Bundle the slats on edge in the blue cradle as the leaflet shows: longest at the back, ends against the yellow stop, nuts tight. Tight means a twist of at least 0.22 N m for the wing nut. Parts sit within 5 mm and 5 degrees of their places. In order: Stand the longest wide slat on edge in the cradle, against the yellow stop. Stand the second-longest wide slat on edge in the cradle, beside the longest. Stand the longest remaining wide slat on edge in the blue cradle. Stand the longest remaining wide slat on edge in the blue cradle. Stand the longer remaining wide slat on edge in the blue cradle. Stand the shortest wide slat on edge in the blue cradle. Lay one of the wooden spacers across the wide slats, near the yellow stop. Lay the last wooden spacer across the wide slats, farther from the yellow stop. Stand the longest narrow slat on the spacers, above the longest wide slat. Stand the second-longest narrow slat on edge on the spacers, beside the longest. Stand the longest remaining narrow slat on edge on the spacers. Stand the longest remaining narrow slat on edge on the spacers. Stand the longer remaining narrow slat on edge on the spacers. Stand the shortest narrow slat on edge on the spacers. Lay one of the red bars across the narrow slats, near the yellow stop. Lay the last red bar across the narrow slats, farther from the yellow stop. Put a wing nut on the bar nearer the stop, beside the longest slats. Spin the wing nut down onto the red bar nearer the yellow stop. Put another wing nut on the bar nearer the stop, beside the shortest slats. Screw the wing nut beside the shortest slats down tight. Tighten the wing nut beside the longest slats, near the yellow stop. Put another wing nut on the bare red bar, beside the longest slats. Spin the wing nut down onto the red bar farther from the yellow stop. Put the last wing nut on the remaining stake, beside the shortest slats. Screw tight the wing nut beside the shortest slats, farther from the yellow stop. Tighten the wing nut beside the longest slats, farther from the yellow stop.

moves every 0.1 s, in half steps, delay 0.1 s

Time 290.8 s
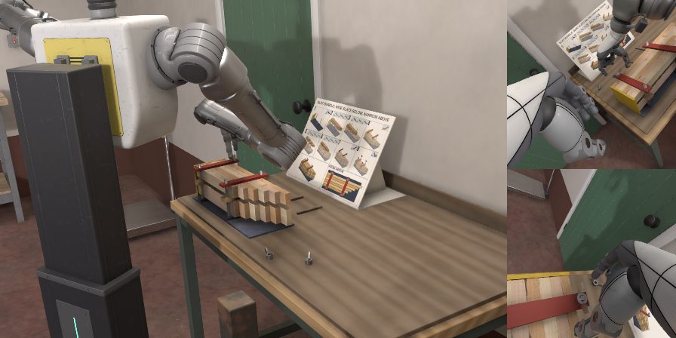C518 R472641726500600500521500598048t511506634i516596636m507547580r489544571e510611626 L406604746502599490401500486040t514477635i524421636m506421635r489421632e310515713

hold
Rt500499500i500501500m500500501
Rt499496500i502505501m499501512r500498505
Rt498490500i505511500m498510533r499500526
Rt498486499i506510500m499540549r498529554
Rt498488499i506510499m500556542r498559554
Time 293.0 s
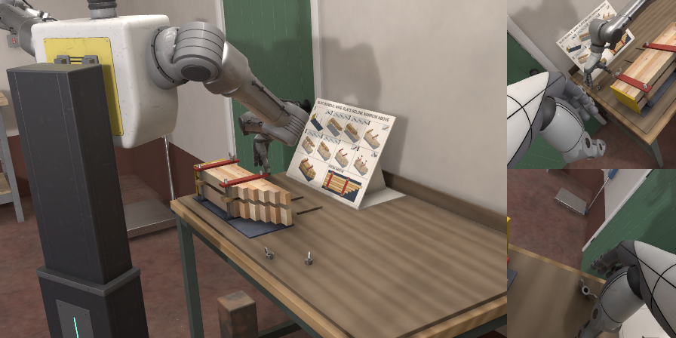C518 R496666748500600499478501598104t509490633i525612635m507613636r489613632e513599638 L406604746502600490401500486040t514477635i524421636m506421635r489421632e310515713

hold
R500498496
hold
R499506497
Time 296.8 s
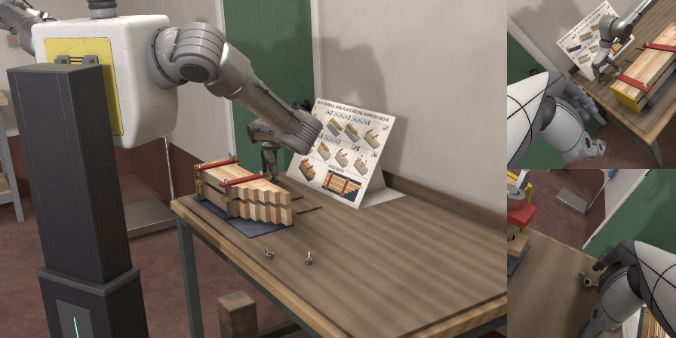C518 R502668737500600500478500598075t509490633i518612635m506552599r488549602e521602626 L406604746502599490401500486040t514477635i524421636m506421635r489421632e310515713

Ri498500500m501496487r501494469
Rm501498493r501500490
Rm500499494r501500498
hold
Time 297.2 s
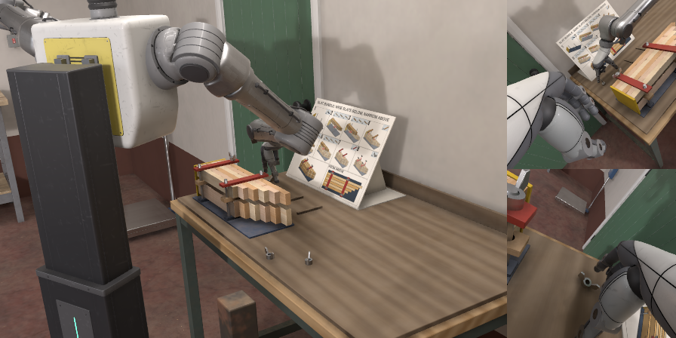C518 R502668737500600500478500598073t509490633i516612634m507547582r489543572e521602626 L406604746502599490401500486040t514477635i524421636m506421635r489421632e310515713

hold
R497492520500506500500t501505501i500497501
R492488542500512500500t501509501i500494501
R489492552500514500500t502511501i500491501
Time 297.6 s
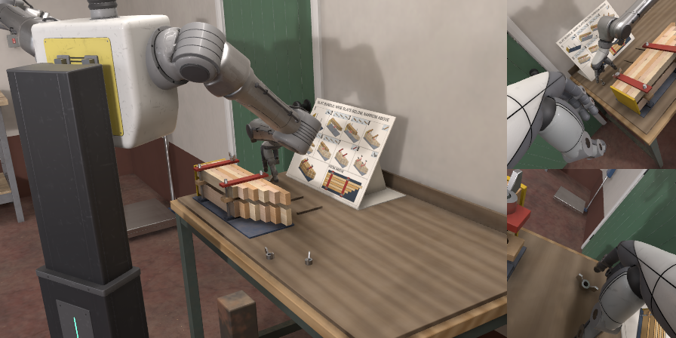C518 R501666741500600500482500598067t509495634i516609635m507547580r490544572e518602631 L406604746502600490401500486040t514477635i524421636m506421635r489421632e310515713

R491498544501514498500t502510500i500490500
R496498526t502509499i500490500
Rt502509496i500489497
Rt502509493i500489494
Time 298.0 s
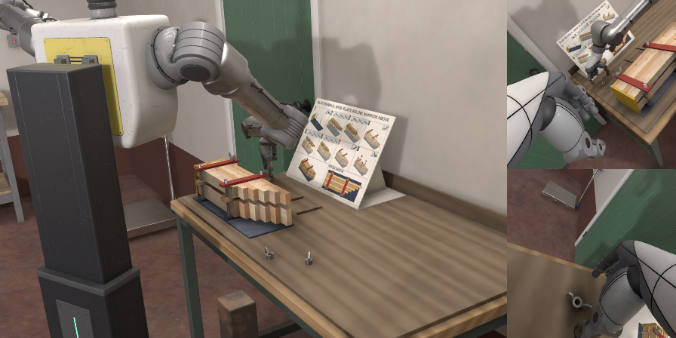C518 R500667748500600500488500599047t512508633i516595635m507547580r490544572e513600636 L406604746502599490401500486040t514477635i524421636m506421635r489421632e310515713

Rt503510490i500489490
Rt502510492i500490491
Rt502510495i500491494
Rt502508498i501490498
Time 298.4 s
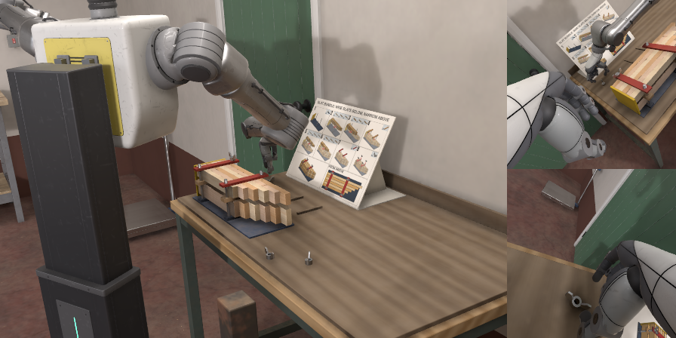C518 R500667748500600500488500599027t515520623i516581624m507547580r490544572e513601636 L406604746502600490401500486040t514477635i524421636m506421635r489421632e310515713

Ri500497499
Ri501496500
Rt500503500i500498500
Rt499495502i501496499r500500499
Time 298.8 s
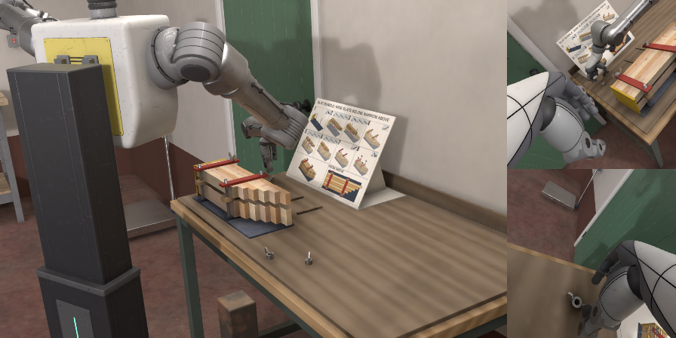C518 R500667748500600500488500599019t516525622i517575624m507547580r490544572e513601636 L406604746502600490401500486040t514477635i524421636m506421635r489421632e310515713

R499498497t500506498i502488496m500500498r500500497
R499500497t500502499i500499500m500501500r499500500
R499516497t501510497i500495499m500500499r500500499
R499532497499502502500t500500501i499506502m500500502r500500501
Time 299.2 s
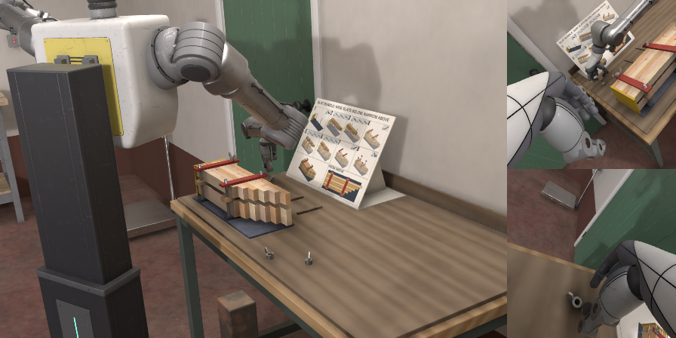C518 R500668748500600500488500599014t516529622i518570623m507547579r489544571e512601636 L406604746502600490401500486040t514477635i524421636m506421635r489421632e310515713

R500542496t500499501m500500501
R500540496r500500501
R500534496
R502524497
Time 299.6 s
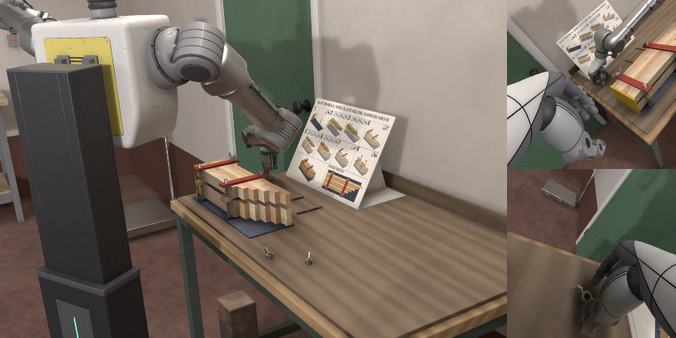C518 R500677748499600499489501599016t516528622i518574623m507547580r489544571e508602638 L406604746502600490401500486040t514477635i524421636m506421635r489421632e310515713

R499512497
hold
hold
hold
R502498497t501504500i500497500
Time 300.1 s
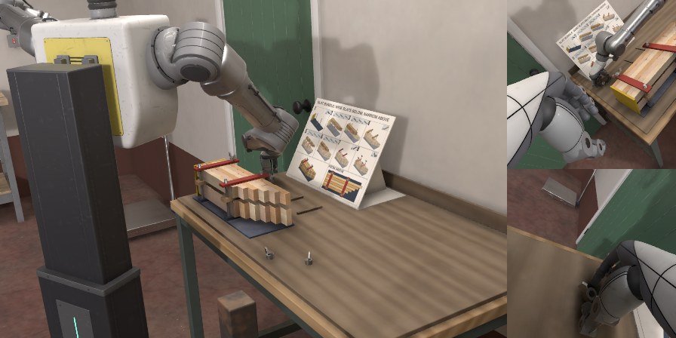C518 R500678748500600500489500599016t516528623i518574623m507547580r489544571e506603638 L406604746502600490401500486040t514477635i524421636m506421635r489421632e310515713

R502500497t501506500i500495500
hold
Rt501506500i501496501
Rt501506500i501496501
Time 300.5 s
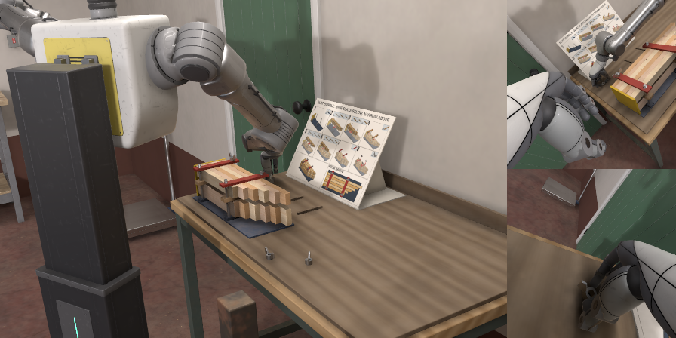C518 R500679748500600500489500599008t517534623i518569623m507547580r489544571e506603639 L406604746502600490401500486040t514477635i524421636m506421635r489421632e310515713

Rt501506500i501495500
Rt500501499i500499499
Rt500503498i500496498m500500499r500500499
R499496494t500505498i500495498m500500496r500500497
